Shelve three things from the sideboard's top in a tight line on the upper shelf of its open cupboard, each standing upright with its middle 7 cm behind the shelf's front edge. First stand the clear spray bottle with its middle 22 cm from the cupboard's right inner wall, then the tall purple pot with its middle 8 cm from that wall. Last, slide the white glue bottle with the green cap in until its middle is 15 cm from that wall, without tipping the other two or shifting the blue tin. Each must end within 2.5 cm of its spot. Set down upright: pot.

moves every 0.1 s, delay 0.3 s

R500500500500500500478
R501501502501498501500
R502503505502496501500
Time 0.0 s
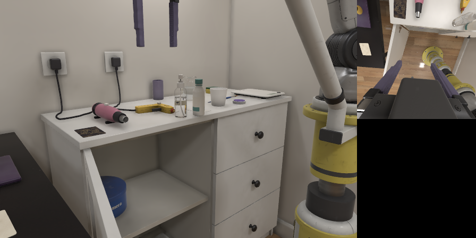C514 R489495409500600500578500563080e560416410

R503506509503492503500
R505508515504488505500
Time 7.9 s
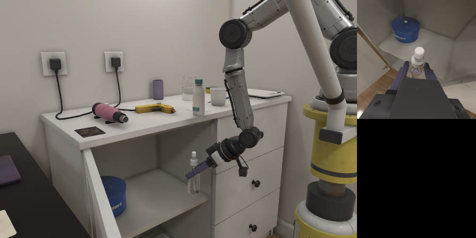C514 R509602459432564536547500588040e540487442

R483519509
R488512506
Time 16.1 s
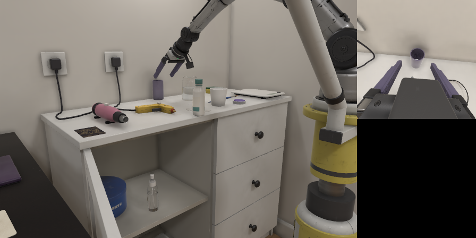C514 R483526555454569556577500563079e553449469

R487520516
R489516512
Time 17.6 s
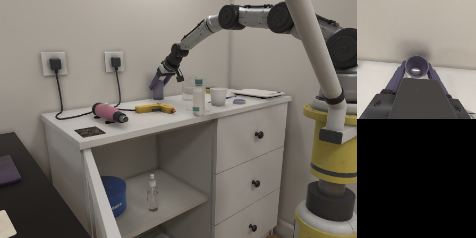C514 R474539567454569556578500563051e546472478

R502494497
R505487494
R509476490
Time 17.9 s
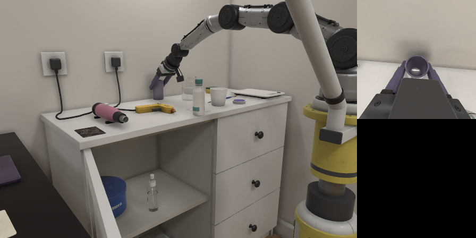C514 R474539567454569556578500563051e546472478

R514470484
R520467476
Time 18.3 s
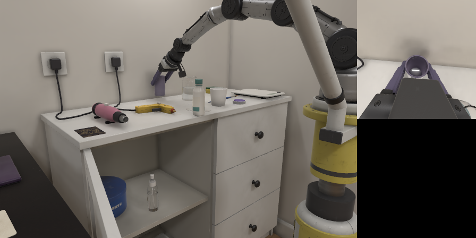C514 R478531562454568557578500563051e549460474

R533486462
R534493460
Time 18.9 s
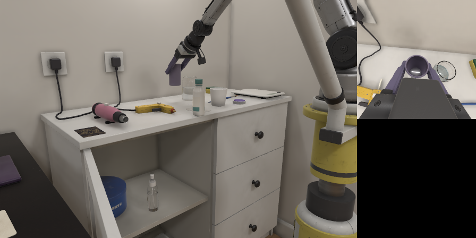C514 R498520537454568557578500563051e564433457

R535499460
R535499459
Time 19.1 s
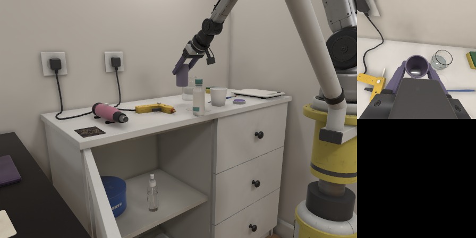C514 R506519528454568557578500563051e569428451

R535499459
R534499460500501500500
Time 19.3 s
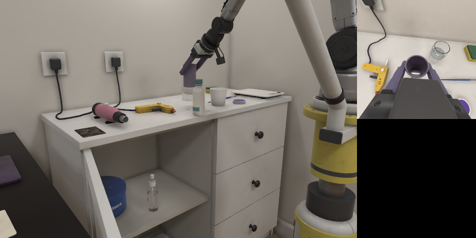C514 R511519522454568557578500563051e571426447

R534500460
R533504459
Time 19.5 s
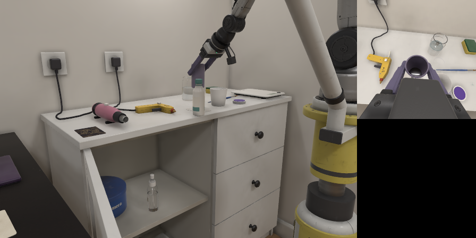C514 R519519512454568557578500563051e576422441

R532509460
R528518462
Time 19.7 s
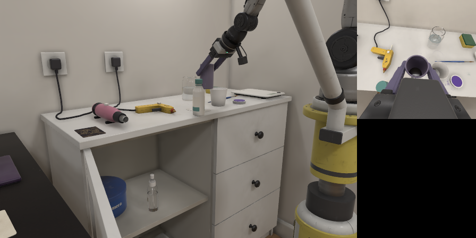C514 R528519501454568558578500562051e584418431

R523528465
R515538471499499499500
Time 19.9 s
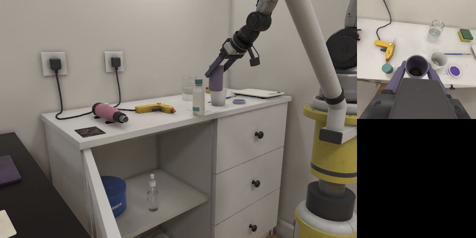C514 R534520494454568558578500562051e587417428

R507546478499498499500
R500550485
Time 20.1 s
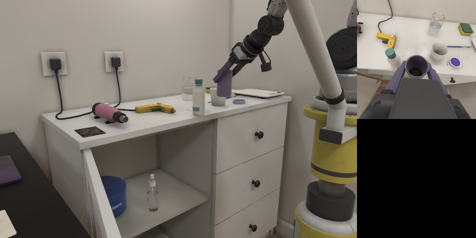C514 R541527484454568558578500562051e589418424

R495551490500499500500
R493552493500498500500
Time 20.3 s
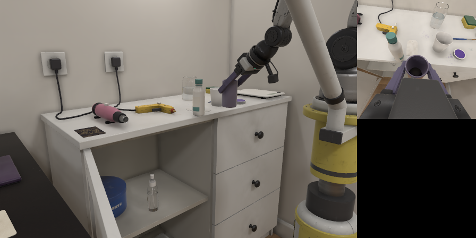C514 R542537479454568557577500564051e584423429

R492552493
R492551493499498500500
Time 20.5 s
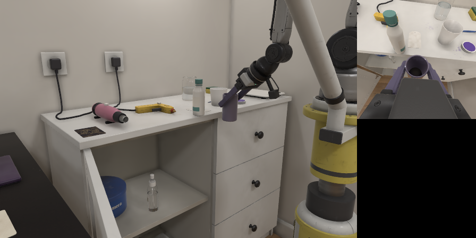C514 R542546477454568556577500564051e579428433

R492551494
R492551494500499500500
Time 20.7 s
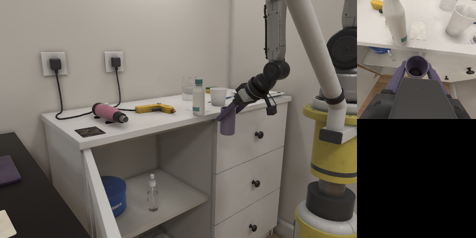C514 R540557475453568556576500565051e571439440

R492551494500499500500
R491552495
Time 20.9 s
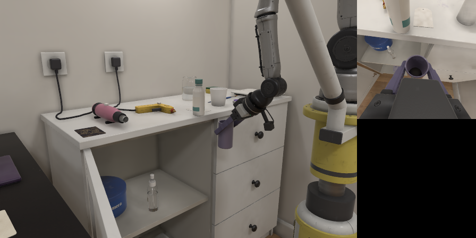C514 R538569474452568555575500566051e564451444

R489551498499498500500
R486549503
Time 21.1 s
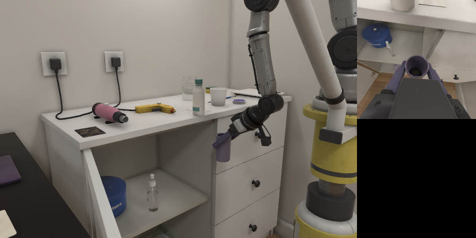C514 R536584472451568555575500566051e556469446

R483547509
R480542515500500499500
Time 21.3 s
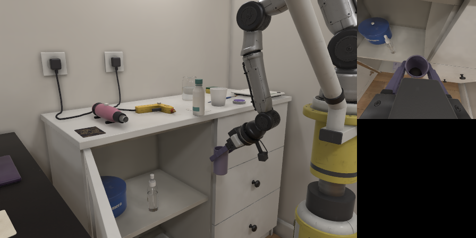C514 R534593472451568554574500567051e553476447

R478536518
R480528518500501500500
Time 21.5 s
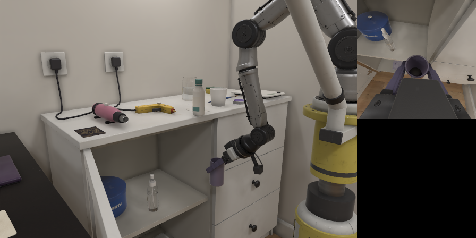C514 R529606474450568554574501568051e550492448

R484521516
R489513512
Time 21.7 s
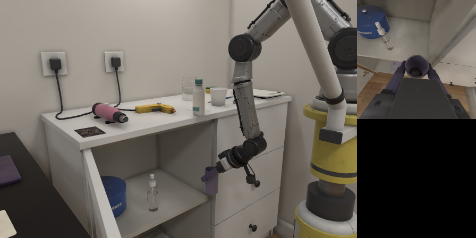C514 R526613477450568554574500568051e549496449

R493508507
R497503504
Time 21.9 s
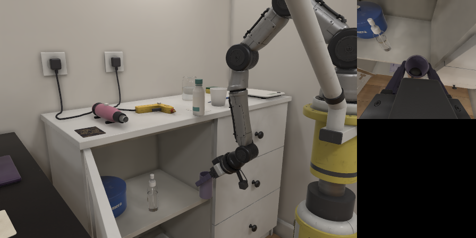C514 R522619481451568555574500567051e548503450

hold
R500500500
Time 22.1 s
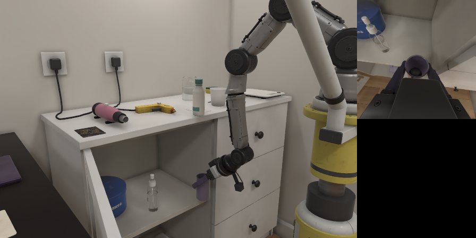C514 R519622484451568554574500567051e547506452

hold
R499500500
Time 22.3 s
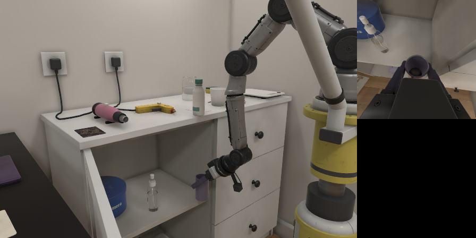C514 R519622484451568554574500567051e547507452

R496501505
R491504510
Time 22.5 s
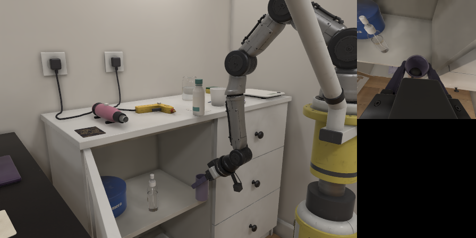C514 R519622484451568554574500567051e547507452

R484508517
R479510523
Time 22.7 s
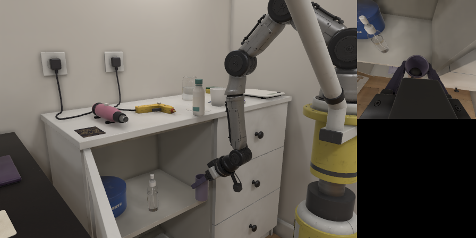C514 R518623485451568554574500567051e547507452

R477508524
R479505522
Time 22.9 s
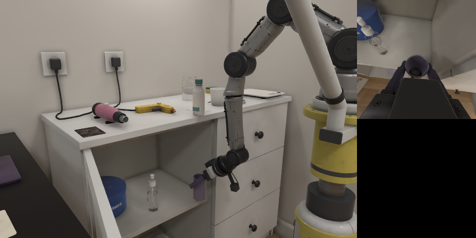C514 R515625488451568554574500567051e547509454

R483503519
R485503516
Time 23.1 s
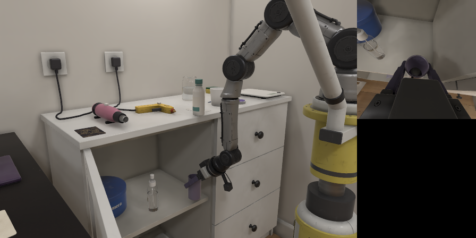C514 R510627494451568554574500567051e546511456

R489505511
R493507507
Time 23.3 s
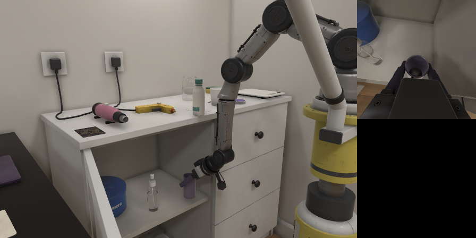C514 R507627498451568554574500567051e545512457

R497507503
R499505501
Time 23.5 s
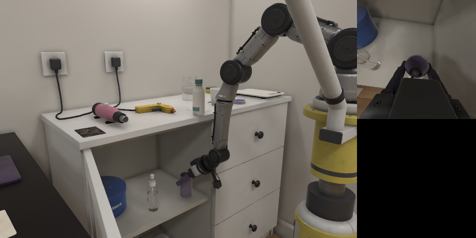C514 R503629501451568554574500567051e545514458

hold
hold
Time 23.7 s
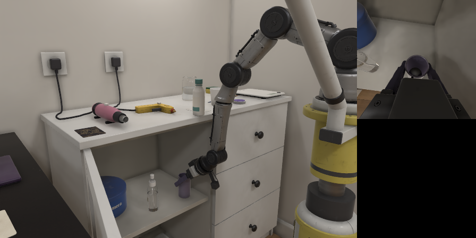C514 R503631502451568554574500567051e545516458

hold
R500501500500500500520
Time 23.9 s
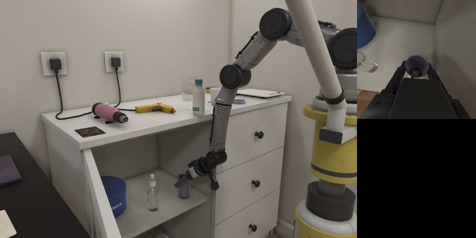C514 R502631502451568554574500567051e545517458

hold
hold
hold
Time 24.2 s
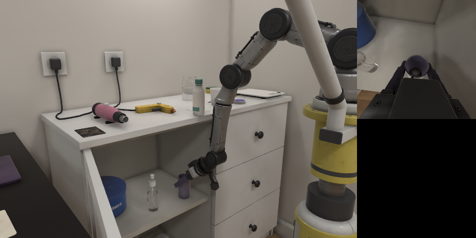C514 R502631502451568554574500567051e545517458

hold
hold
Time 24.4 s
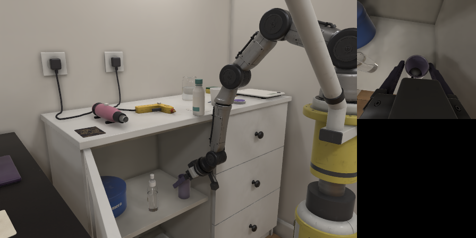C514 R502631502451568554574500567071e545517458

R503499497
R507496492
R514491485
R522486477500501500500
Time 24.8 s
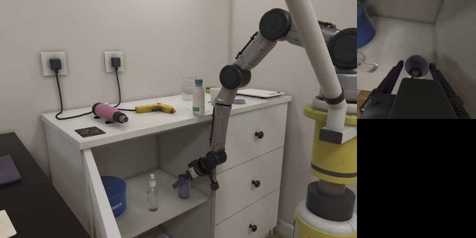C514 R502631502451568554574500567071e545517458

R528483471
R531481467
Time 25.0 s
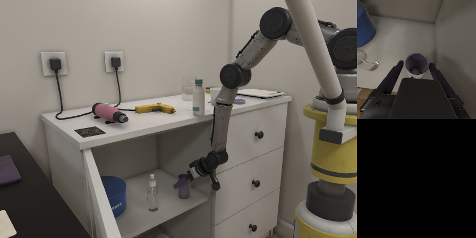C514 R505630500451568554574500567071e545514457

R532477466
R531472468500499500500
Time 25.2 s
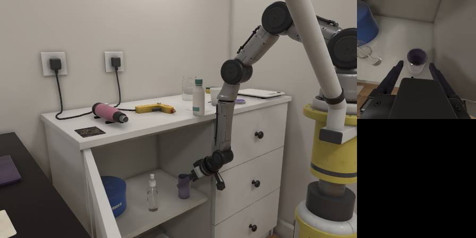C514 R510626494451568555575500567071e546510455

R527466472500498500500
R522460476501497501500
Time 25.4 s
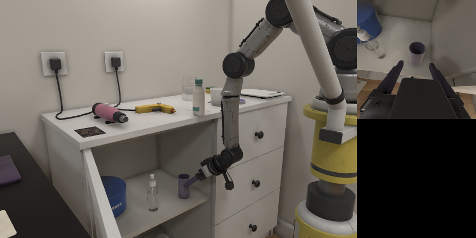C514 R517622486451568555575500567071e547504452

R516455482501497501500
R511451488501496501500
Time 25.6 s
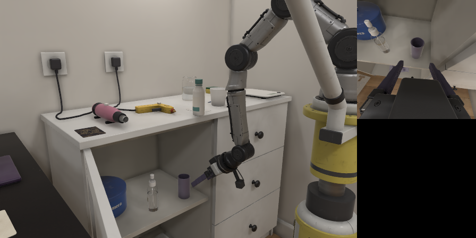C514 R524615479451569554574500567071e548497450

R506448493501496501500
R502447496501496501500
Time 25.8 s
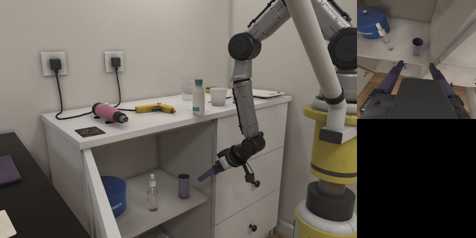C514 R527608475450568553573500569071e549493449

R500447499501496501500
R500447500
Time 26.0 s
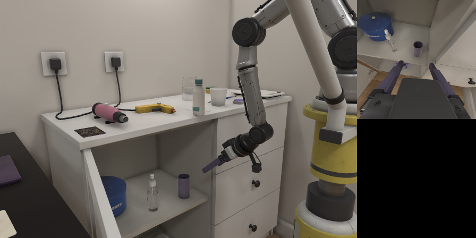C514 R530594472447567552570500571071e553477447

R499446501500499500500
R498446501500498500500
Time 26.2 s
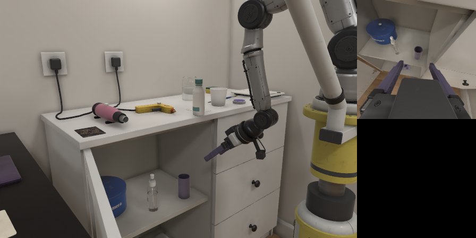C514 R531585471446567551569500573071e555471446

R499446501
R499446501
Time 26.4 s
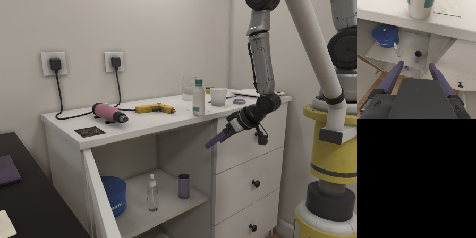C514 R531573471445566550567500574071e560459444

R498448501
R498451501501499501500
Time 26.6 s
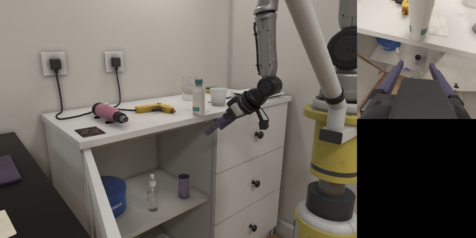C514 R530561471444567549566500575071e565447440

R498457502
R496464503501499501500
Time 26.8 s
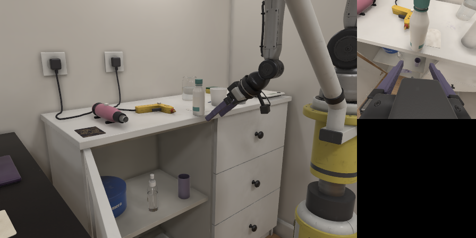C514 R530546471444566549566500575071e576430431

R496473503
R497483502501500501500
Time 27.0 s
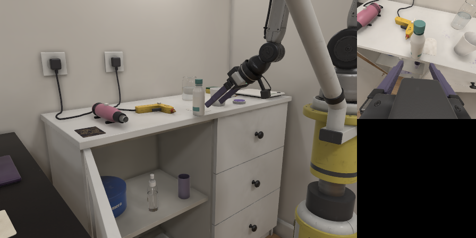C514 R530536471443566549565500576071e583423425

R497491502
R498497501
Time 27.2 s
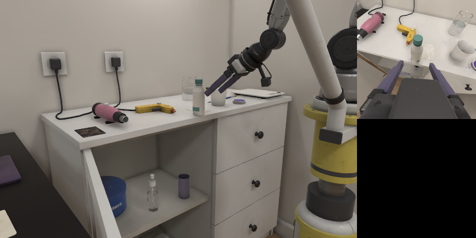C514 R529530471442565549565500576071e586421423

hold
hold
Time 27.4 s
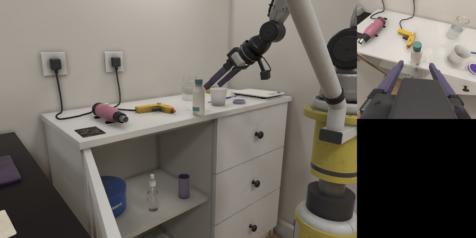C514 R529526472442565550565500576071e589419421

R497503503
R492507506
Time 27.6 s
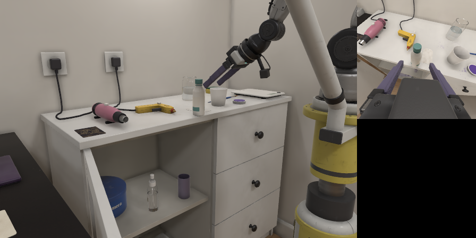C514 R528525472442564550565500576071e589419420

R487513509
R483518512
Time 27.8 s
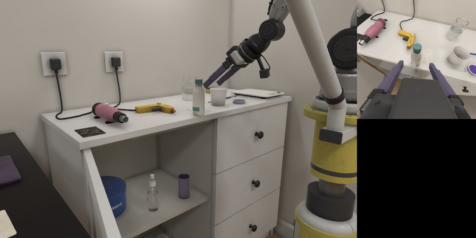C514 R528525472442564550565500576071e589419421

R481521515
R481521516
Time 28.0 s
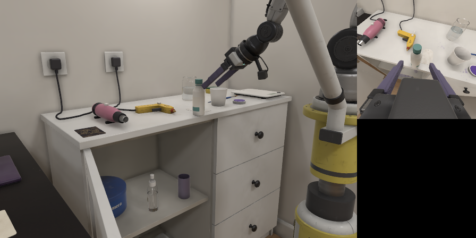C514 R527527474442564550565500576071e587420422

R483518514
R487515511
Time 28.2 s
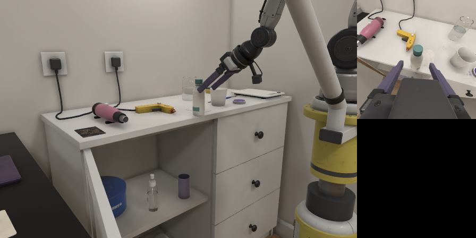C514 R522532477442564550565500576071e578425429

R491510507
R494505504
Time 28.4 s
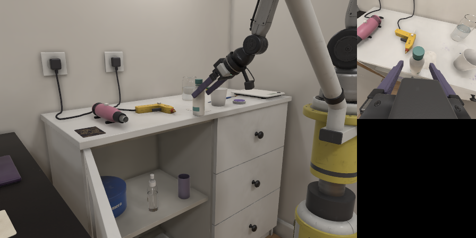C514 R519535480442564550565500576071e575427432

R497502502
hold
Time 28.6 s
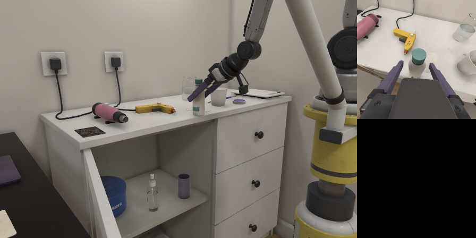C514 R515540483442564550565500576071e570431436

hold
R500500500500500500460
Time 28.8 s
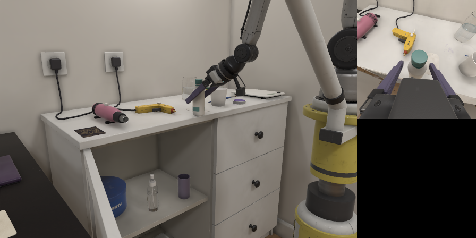C514 R514540484442564550565500576071e570431436

R500500500500500500460
R500500500500500500460
